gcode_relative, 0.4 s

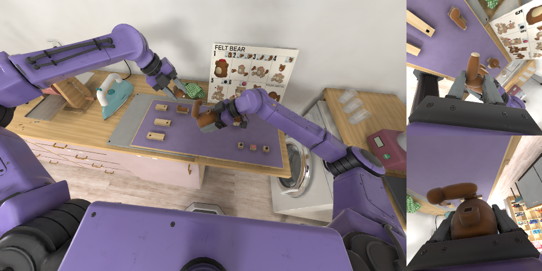R 481 33 147, 0 77 -64, -100 0 0, 79. L 531 143 246, 12 -48 -87, 41 -77 49, 38. Base. Head 6 58. Camera 119 7 616, 53 5 -85, 10 -99 0

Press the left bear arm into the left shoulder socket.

T1 G91 G1 X0.0 Y0.0 Z0.0 A0.0 B0.0 C0.0 S69.0
T2 G91 G1 X-30.5 Y-64.3 Z-13.7 A-4.8 B-6.1 C-14.8 S28.5
